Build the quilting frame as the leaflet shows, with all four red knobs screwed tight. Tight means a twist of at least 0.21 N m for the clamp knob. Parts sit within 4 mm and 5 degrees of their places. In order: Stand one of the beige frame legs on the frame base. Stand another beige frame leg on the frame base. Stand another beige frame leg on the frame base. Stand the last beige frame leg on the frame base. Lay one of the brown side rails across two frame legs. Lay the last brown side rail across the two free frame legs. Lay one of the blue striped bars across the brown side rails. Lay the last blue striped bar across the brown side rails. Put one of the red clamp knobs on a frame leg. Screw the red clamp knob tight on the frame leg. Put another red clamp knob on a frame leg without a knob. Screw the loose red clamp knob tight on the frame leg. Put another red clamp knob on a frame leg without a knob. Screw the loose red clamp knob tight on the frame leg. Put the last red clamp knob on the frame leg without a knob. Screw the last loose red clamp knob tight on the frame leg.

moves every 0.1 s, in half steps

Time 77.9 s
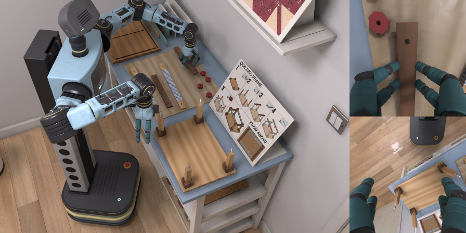C550 R478781475500600500512500599112t519434631i519566631m481566631r481434631e415727432 L528848643501600500410501457023t518519630i519480630m481480631r481519630e456775662

L498376500
L498362500
L498358498
L498356498e504466500
L498358498
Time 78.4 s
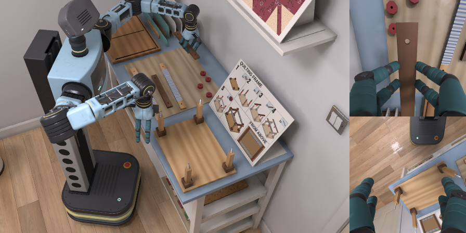C550 R478781475500600500512500599112t519434631i519566631m481566631r481434631e415727432 L528820643501600500410501456023t518519630i519480630m481480631r481519630e454769664

L498372498
L496394498500500502500
L496432498
L496464500
L498488500
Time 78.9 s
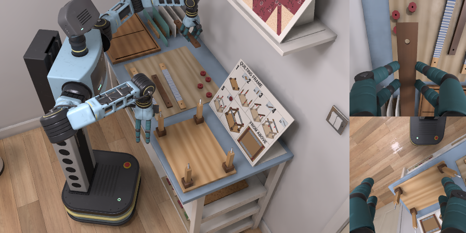C550 R478781475500600500512500599112t519434631i519566631m481566631r481434631e415726432 L528803643500600500410500456023t518519630i519480630m481480631r481519630e456765663

hold
hold
hold
B501498501
B504493502
B508485505
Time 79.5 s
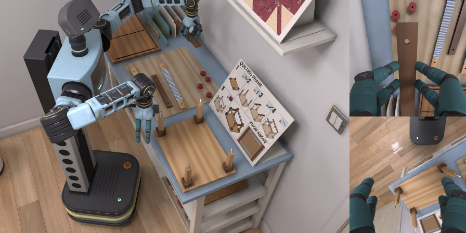C550 R479781475500600500511500599112t519434631i519566631m481566631r481434631e416726431 L528803643500600500410500456023t518519630i519480630m481480631r481519630e456765662

B513476508
B517468511
Lt500471485 B521460513
B525454515
B529449516
